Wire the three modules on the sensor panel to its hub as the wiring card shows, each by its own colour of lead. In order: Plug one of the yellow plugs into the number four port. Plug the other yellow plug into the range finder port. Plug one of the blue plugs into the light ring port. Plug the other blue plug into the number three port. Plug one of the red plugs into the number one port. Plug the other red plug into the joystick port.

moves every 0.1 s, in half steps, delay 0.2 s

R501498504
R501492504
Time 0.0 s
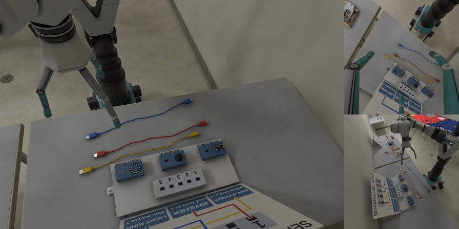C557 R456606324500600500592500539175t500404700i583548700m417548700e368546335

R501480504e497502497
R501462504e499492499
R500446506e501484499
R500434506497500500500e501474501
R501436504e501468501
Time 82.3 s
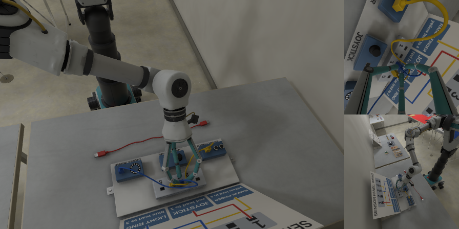C557 R519653292517579441522438424024t500483699i517509700m485510700e421563338

R478446532512478525500e489434494
R468452536514470533500
R463462534517468536500i499500500m500499500
R459470532518466537500
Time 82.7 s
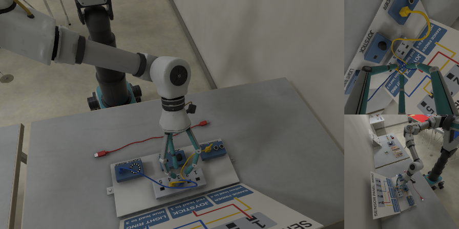C557 R515645297514583446535445425031t500479699i519511700m481512700e419554337

R456474532518466537500
R453480532518466537500
R452484534518466537500
R451488532520466539500
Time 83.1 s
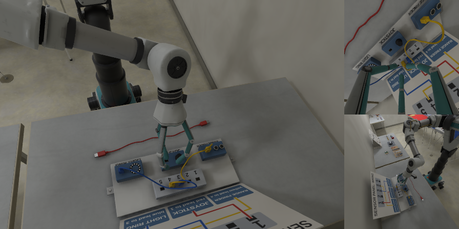C557 R508642302506589456558461429030t500479699i518511700m481511700e417546336

R449492531518466540500
R449498531518466540500
R451500529517466539500
R449504528518466537500
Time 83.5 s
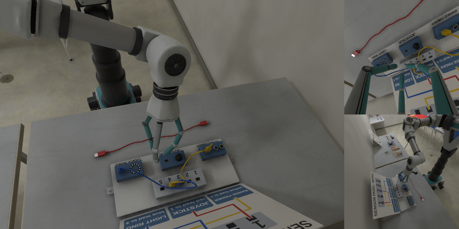C557 R499641307494593465577482439030t500479699i518511700m481511700e417542336

R448506526518466537500
R448510526518466537500e520496506
R450514525517466539500
R450516525517466539500
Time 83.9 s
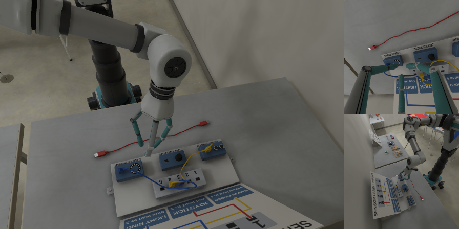C557 R490642312481594471589504454030t500479699i518511700m481511700e418541337

R451518524517466539500
R450522522517466539500
R450524522518468537500
R452528522518468537500
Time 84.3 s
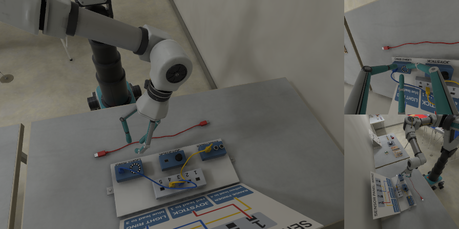C557 R481645315467591475593526472030t500479699i518511700m481511700e421542338

R454530521518466537500
R454534518517466539500
R455536517517466539500
R457540515517466539500
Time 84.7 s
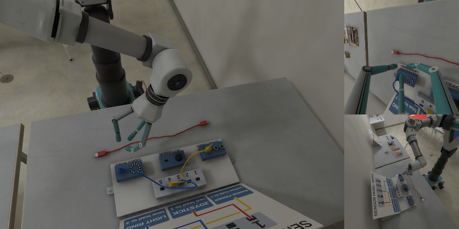C557 R473650318453585477588546493030t500479699i518511700m481511700e424546339

R460542513517466536500
R463548510517466536500e538546517
R469550507517466536500e539544521
R476544506513472532500
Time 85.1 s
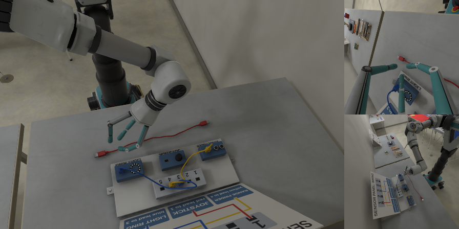C557 R465656320441577475577563513030t500479699i518511700m481511700e429552341

R484532504510480523500
R491518503504488513500
R496508501503494506500
hold
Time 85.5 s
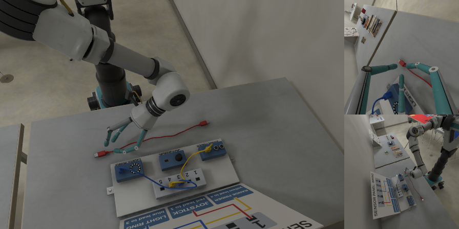C557 R461662320434570472564572527030t500479699i518511700m481511700e434557344

hold
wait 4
R483516494500504500500
R465534486500508497500
R453548481500510497500
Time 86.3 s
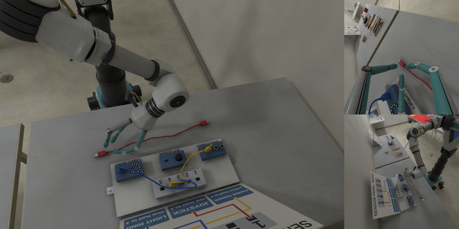C557 R461662320434569471564572528030t500479699i518511700m481511700e434558344

R453548481
R467538487
R482526495
hold
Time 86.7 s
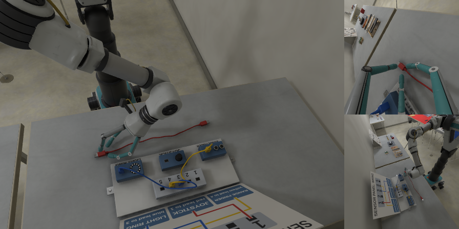C557 R455669317434570474566571525030t500479699i518511700m481511700e429562342

Rt500499500i501502500
hold
Rt500502501i498502501m503502501
Rt500504500i497501501m504501500
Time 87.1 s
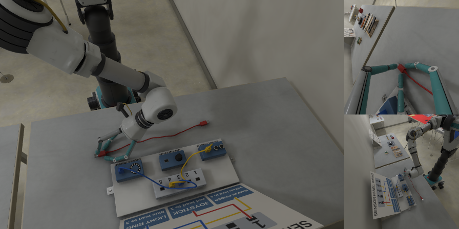C557 R453671316434570474566571525027t500479699i518507698m482507699e429563342

Rt500505500i497501501m505501501
Rt500506500i496501501m505500501
Rt500505500i496501501m504500501
Rt500505500i500503501m501502500
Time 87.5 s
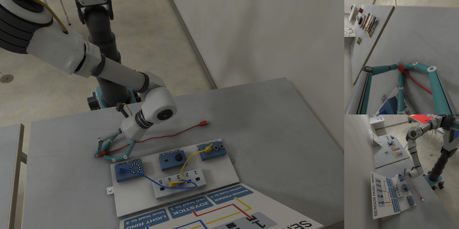C557 R453672316434570474566571525019t500483699i515506699m486505699e429563342

Rt500505500
Rt500505500
Rt500503499i495500499m506499499
Rt500509496i486494495m515494495
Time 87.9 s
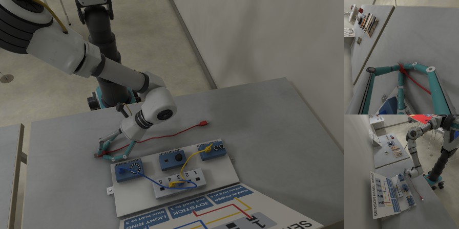C557 R453672316434570474566571525012t500490700i513505699m488505699e429563342

Rt500516493i477489491m523489490
R500500503t500518492i475488489m525488488
Rm525489489
R501492504t500515494
R501482504i475489489
R501464504t500513496
R503448503t500511496i474489489m526488488e497462494
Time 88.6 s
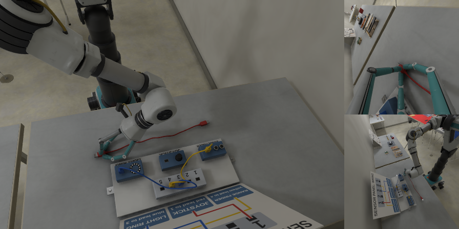C557 R453671316433570474565571525007t500494697i512504699m489504699e429563342

R503444503
R501450501
R500466503
Ri473490488m527489488
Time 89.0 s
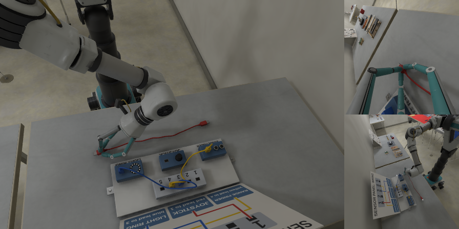C557 R453664316434570474566571525007t500495697i512504699m489504699e428557340

hold
hold
Rt500509497m527490488
hold
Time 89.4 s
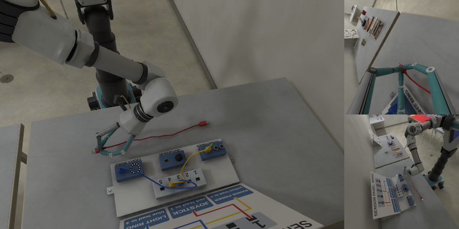C557 R453661316434570474566571525007t500495697i512505699m489504699e427555340

R500496503
R504486502496506496500
R508472500493512487500i472491488m528491488
R519456496488520478500
R531446493487526471500
R543444487483532467500i473492489m527492489
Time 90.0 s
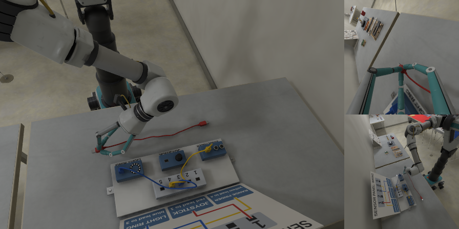C557 R454660316435572475569569521007t500495697i512505699m489504699e425552339

R553448486483534464500
R557454485483536464500
R560460485483534464500t500508498m528491488e486470497
R564464484483534464500
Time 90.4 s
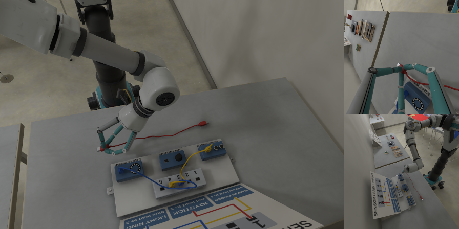C557 R461652314445581478582557503007t500496697i512506699m489505699e421547338

R566468486482534463500
R567470484482534463500
R566474486482534463500t500507497i472492488m529492487
R566478486482534463500
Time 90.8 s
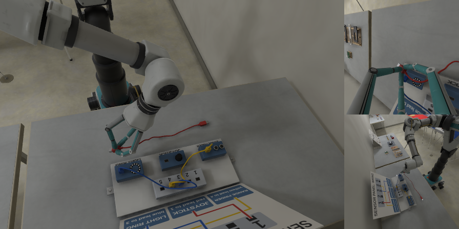C557 R472647312458588479590539482007t500496697i512506699m489505699e419543337

R567480487482534463500
R568482486482534463500
R568484486482534463500
R568486486483534464500
